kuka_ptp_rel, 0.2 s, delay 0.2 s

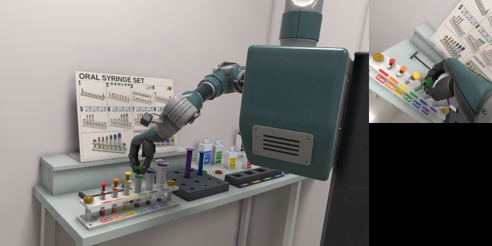R joints 95 37 -113 131 -140 84 -67, 457 -52 133, 6 1 -100, 99 -16 6, 10, tips 15 35 124, 23 60 125, 6 58 125, -10 43 56, -22 42 51. Torso joints 757. Base. Camera -87 645 411, 50 -85 -15, -85 -52 10

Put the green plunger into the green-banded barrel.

PTP_REL {A1 0.07, A2 0.06, A3 0.02, A4 0.03, A5 0.06, A6 -0.02, A7 -0.06}
GRIP(14.8)
SET_thumb({thumb_x -1.0, thumb_y -9.1, thumb_z 1.2})
SET_index({index_x 1.0, index_y 6.7, index_z 1.3})
SET_middle({middle_x 0.0, middle_y 4.9, middle_z 1.1})
